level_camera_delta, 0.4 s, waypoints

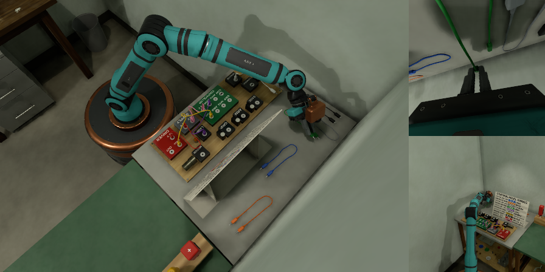R 369 969 468, 38 62 -69, 88 0 48, 11. Camera 1019, -6 90 43, 100 7 0

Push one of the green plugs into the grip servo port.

R491343496500500500489
